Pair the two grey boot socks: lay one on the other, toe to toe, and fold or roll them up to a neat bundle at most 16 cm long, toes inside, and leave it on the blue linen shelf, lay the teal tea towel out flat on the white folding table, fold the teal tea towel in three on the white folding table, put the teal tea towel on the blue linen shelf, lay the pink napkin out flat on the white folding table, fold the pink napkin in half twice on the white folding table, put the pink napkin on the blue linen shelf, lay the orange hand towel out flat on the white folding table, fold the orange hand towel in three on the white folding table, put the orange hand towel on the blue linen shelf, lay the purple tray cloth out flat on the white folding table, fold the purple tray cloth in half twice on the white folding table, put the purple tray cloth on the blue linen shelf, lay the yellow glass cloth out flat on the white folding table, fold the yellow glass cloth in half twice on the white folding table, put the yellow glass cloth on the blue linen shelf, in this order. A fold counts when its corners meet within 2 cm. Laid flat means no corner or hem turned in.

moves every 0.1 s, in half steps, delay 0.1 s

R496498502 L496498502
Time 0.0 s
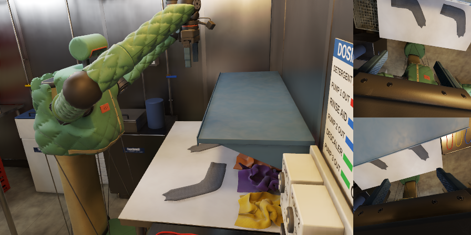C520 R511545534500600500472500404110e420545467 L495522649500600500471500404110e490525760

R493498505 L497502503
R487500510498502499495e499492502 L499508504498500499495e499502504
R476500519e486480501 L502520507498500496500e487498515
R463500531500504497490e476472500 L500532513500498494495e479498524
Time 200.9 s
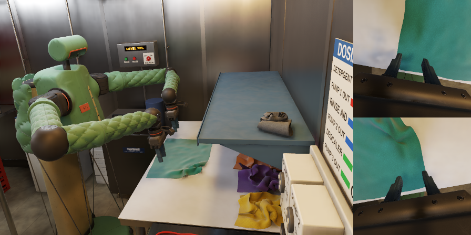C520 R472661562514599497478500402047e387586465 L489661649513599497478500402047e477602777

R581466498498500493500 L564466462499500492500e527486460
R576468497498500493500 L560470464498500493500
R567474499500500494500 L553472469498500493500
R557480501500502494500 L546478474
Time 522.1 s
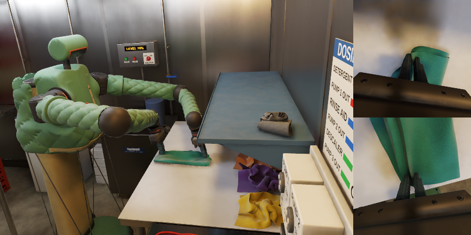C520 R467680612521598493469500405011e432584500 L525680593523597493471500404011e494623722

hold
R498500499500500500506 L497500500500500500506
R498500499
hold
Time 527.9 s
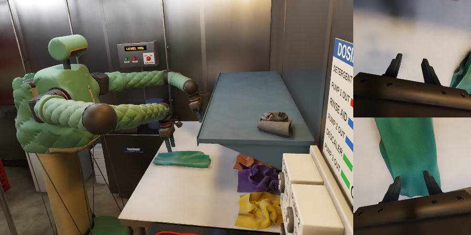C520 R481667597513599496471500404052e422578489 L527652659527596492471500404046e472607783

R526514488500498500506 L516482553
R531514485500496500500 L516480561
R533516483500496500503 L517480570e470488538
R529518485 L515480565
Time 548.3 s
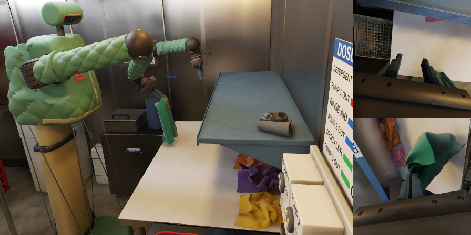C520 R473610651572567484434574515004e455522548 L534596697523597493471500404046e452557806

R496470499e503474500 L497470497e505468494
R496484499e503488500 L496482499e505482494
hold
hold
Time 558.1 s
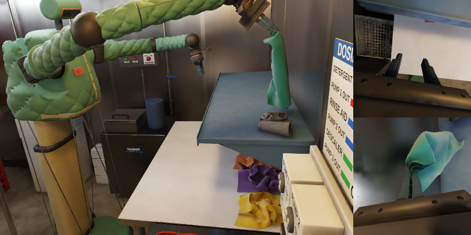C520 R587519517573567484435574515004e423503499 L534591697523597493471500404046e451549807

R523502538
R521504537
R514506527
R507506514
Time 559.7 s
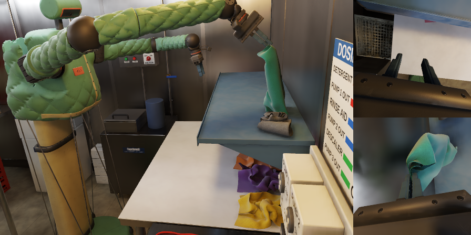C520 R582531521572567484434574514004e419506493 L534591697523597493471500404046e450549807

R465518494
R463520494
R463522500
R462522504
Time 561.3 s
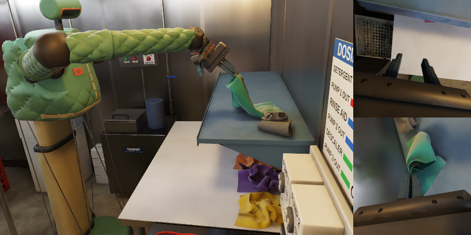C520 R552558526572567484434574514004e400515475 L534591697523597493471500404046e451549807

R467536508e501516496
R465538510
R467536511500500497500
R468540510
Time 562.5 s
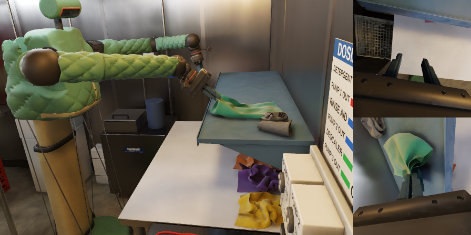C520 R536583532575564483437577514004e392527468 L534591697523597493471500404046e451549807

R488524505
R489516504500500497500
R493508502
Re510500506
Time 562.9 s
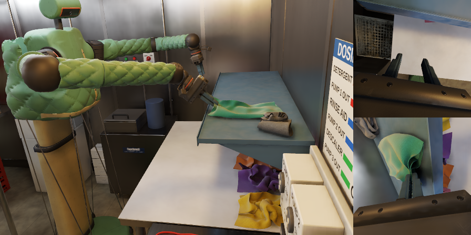C520 R534589533576562483439578513004e391531467 L534591697523597493471500404046e451549807

R497496497
hold
hold
hold
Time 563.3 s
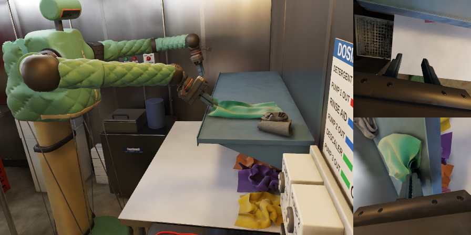C520 R533589533577562483439578513004e391530467 L534591697523597493471500404046e451550807

hold
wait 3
R498492499502500501500
R500486497502500504500
R503478497502500510500
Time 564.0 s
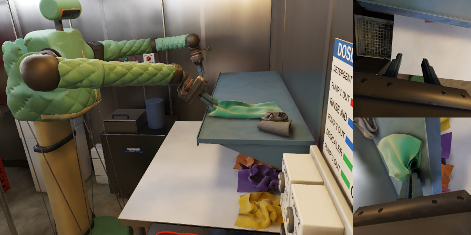C520 R533589533576563483439578514004e391530468 L534591697523597493471500404046e451550807

R508472497504500514500
R511466496503500518500
R511464496504500520500
R511462496506500521500
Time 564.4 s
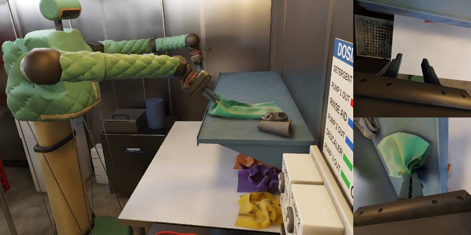C520 R536584532570570484432571515004e394525470 L534591697523597493471500404046e451550807

R511462496506500521500
R512460495504500520500e538472527
R512462495503500518500
R512460495504500517500
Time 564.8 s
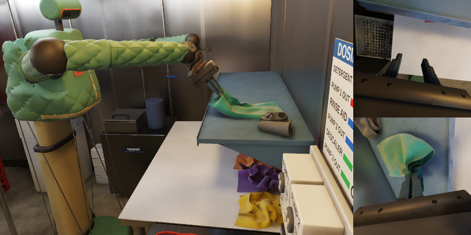C520 R539576532558580487422560518004e398518473 L534591697523597493471500404046e451550807

R516462493504500517500
R519460493503500518500
R521458497504500520500
R522456495504500520500
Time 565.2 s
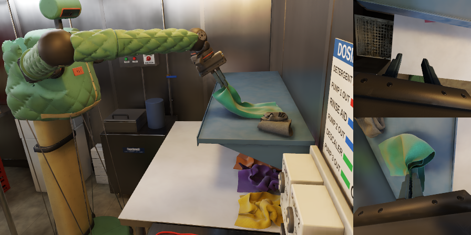C520 R543568531547588489415548519004e404513478 L534591697523597493471500404046e451549807

R521454494503500518500
R520454496504500517500
R518456494504502517500
R519458493504500517500
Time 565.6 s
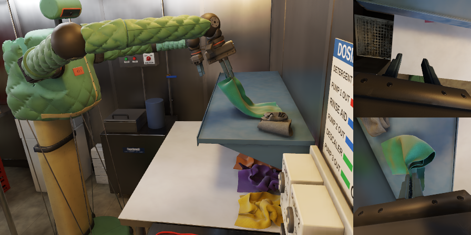C520 R549559530535594492409535520004e411510485 L534591697523597493471500404046e451549807

R521464494504500514500
R520468496502500513500
R515474497501500511500
R508480497
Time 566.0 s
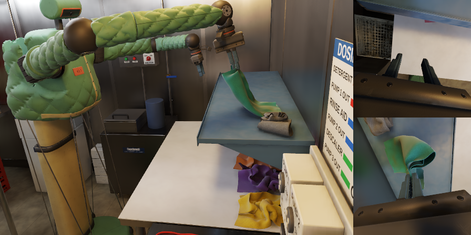C520 R554552529524597495405524521004e419507492 L534591697523597493471500404046e451549807

R501486496502500504500
hold
hold
hold
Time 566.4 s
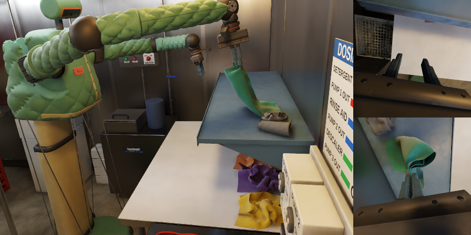C520 R556549529520598496404520521004e421506495 L534591697523597493471500404046e451549807

hold
hold
R497496500
Re522502521
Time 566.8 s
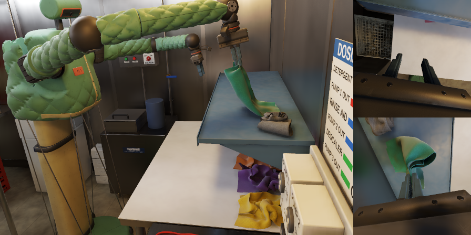C520 R556549529520598496404521521004e422506495 L534591697523597493471500404046e451549807

hold
hold
hold
R497488497
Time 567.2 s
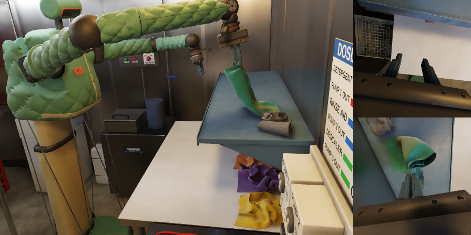C520 R556549529520598496404521521004e421505496 L534591697523597493471500404046e451549807

R497478497
R498462499500498503500
R498448499
R497440497500498503500
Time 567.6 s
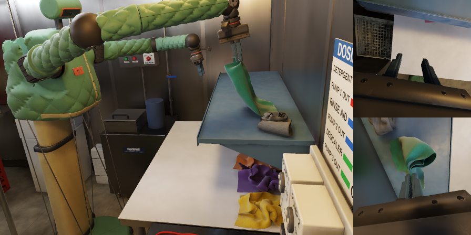C520 R556544529519598496404519520004e422503497 L534591697523597493471500404046e451549807

R495440496500496503500
R495446496502496504500
R495452496502494504500
R494456492499490504500
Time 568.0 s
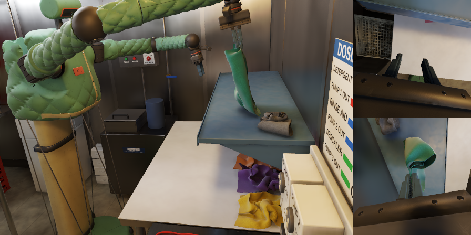C520 R556532529517599497403517518004e423499500 L534591697523597493471500404046e451549807

R489454491499484504500
R483454489500478506500
R481454489500474506500
R478460489500470506500
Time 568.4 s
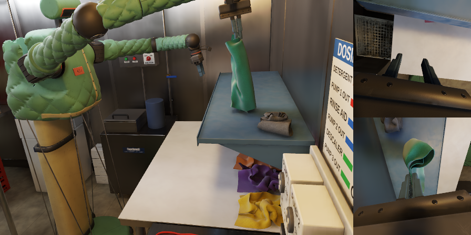C520 R555523527514599499401514505004e424496503 L534591697523597493471500404046e451549807

R476468488500470506500
R478478486500472503500
R479484485500472503500
R480490483499474504500
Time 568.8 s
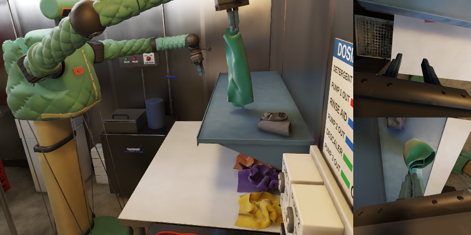C520 R551517525511599502402511483004e422494502 L534591697523597493471500404046e451549807

R482494482499476504500
R481496479500476503500
R481496476500474503500e514506512
R480494475497474503500
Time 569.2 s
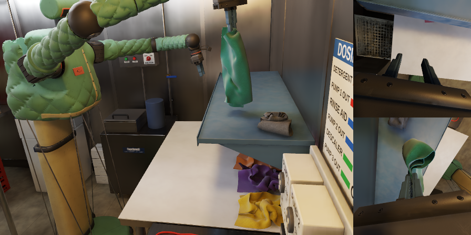C520 R548516521508600503407508465004e421495500 L534591697523597493471500404046e451549807

R478492473497474503500
R477496472499474502500
R478496471499476502500
R479496469499476502500
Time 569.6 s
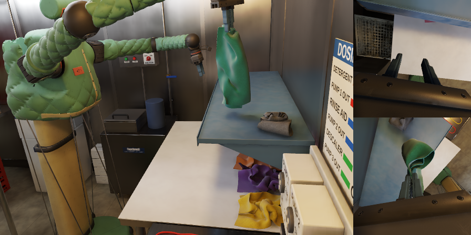C520 R544515515505600503415506448004e418494497 L534591697523597493471500404046e450549807

R480496468499476502500
R479498466499476502500
R478500468499474502500
R479498469499476502500
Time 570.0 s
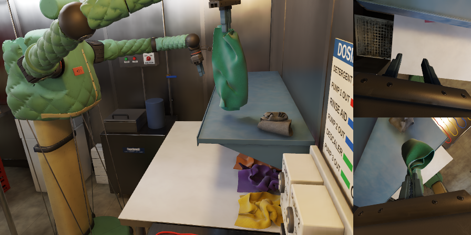C520 R541515509504600503426505433004e415495494 L534591697523597493471500404046e451549807

R481496470499476502500
R482496472499476502500
R483500470499476502500
R480500465499474502500
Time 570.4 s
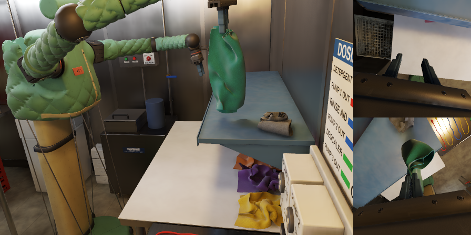C520 R537515503502600503439503421004e413496492 L534591697523597493471500404046e450549807

R478502461499474502500
R475502458497472500500
R475504458497472500500
R478502461499474502500
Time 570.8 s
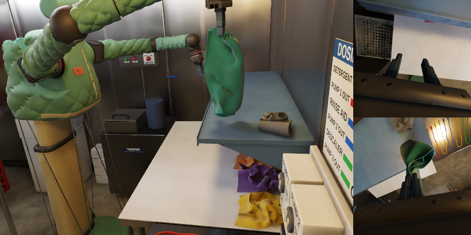C520 R534516495501600501456501410004e410498488 L534591697523597493471500404046e450549807

R480504465499474502500
R482502469497478500500
R485500474497482500500
R489498482500486500500
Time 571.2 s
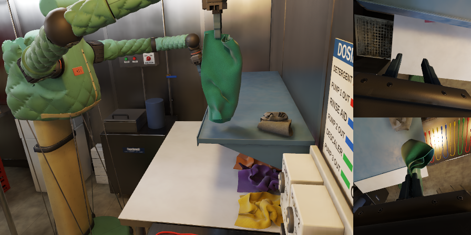C520 R530518487500600500472500404004e407499485 L534591697523597493471500404046e450549807

R490500487500492500500
R494500492500496500500
hold
hold
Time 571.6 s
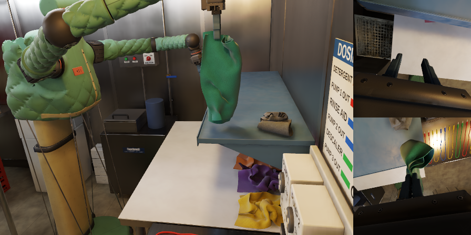C520 R530518485500600500478500402004e406500484 L534591697523597493471500404046e450549807

hold
hold
hold
R493496499
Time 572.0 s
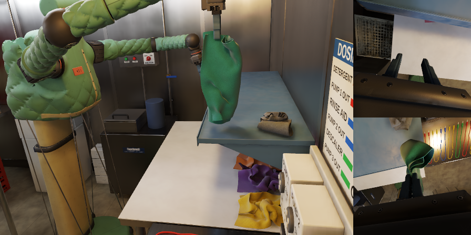C520 R530518485500600500478500402004e406500484 L534591697523597493471500404046e450549807

Re521498518
R494498498
hold
hold
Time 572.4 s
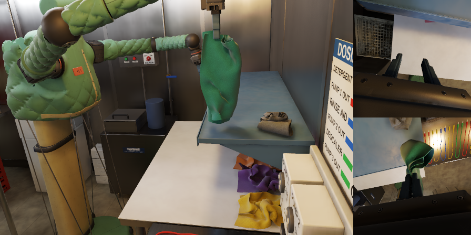C520 R529518485500600500478500402004e406499484 L534591697523597493471500404046e450549807

hold
hold
hold
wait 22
R493498489500502500500
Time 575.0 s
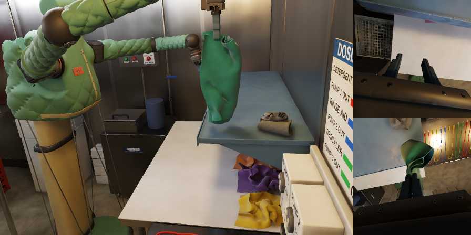C520 R529518485500600500478500402004e406499484 L534591697523597493471500404046e450549807

R491498479
R489498464500504500500
R486500449500508500500
R484502439501510498500
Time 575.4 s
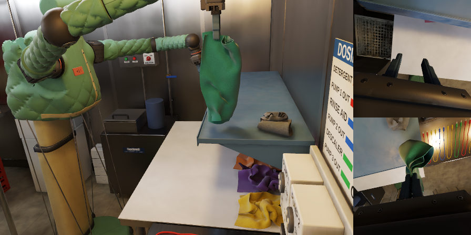C520 R529518481499600500476500403004e405499484 L534591697523597493471500404046e450549807

R482504432498510499500
R480506431498510499500
R482506435500508500500
R483506443500506500500
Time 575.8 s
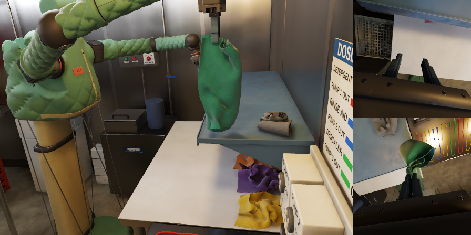C520 R526519467500600500468500405004e403501482 L534591697523597493471500404046e450549807

R483508449498506499500
R486514454
R488524458
R490538462
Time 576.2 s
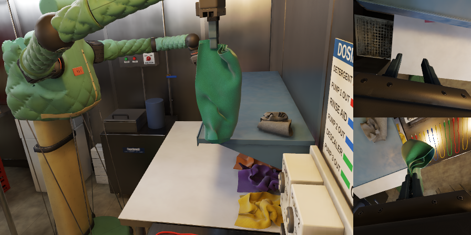C520 R523522456500600500465500406004e402502480 L534591697523597493471500404046e450549807

R490550462
R492558467
R492564469
R491564477e522530505
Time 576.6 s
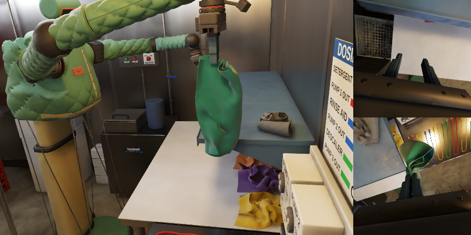C520 R522533448500600500465500406004e400508477 L534591697523597493471500404046e450549807

R493562484
R495558496500498500500
R497560503499498502500
R499562504497496500500
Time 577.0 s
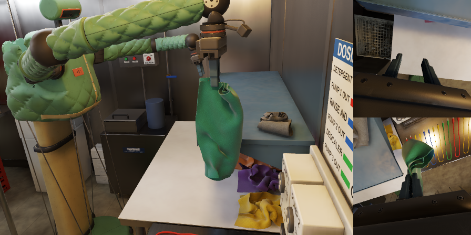C520 R522547444500600500465500406004e398513475 L534591697523597493471500404046e450550807

R499564504496494502500
R498562509493492502500
R497560513493492502500
R498552514493492502500
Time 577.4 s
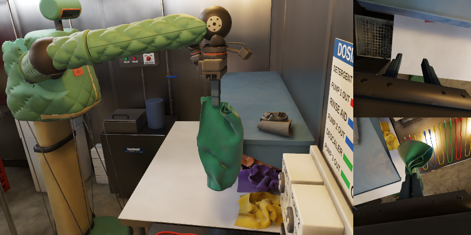C520 R522561445499600496469496405004e397519472 L534591697523597493471500404046e450550807

R501542517493494502500
R504534527490494502500
R503530537490496502500
R508528549490496502500e534506519
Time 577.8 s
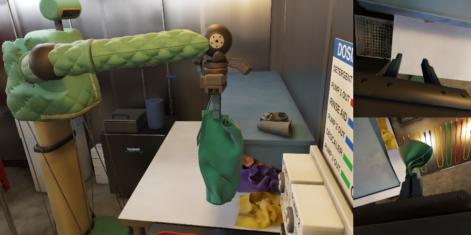C520 R523572449497599490474490404004e397523472 L534591697523597493471500404046e450550807

R515528560489496504500
R516520564489496504500
R515512563489498504500
R513502561490498502500
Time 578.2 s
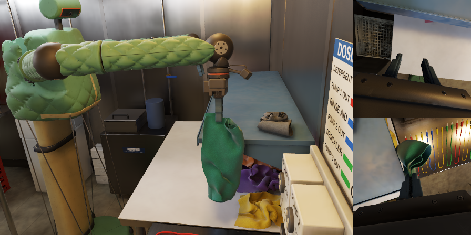C520 R526578461495598482477482405004e400523473 L534591697523597493471500404046e450549807

R510496559492498501500
R510492559492498501500
R512492560490498502500
R511494554493498502500
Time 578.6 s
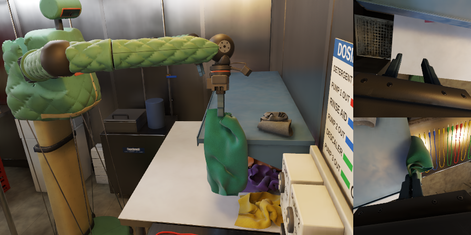C520 R530579474494597475478474406004e404521476 L534591697523597493471500404046e450549807

R513494553495498503500
R509494536496500502500
R505494522497500500500
R498496509
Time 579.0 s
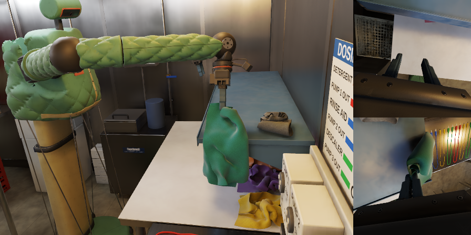C520 R533578485493595470479470407004e409520480 L534591697523597493471500404046e450549807

hold
hold
hold
hold
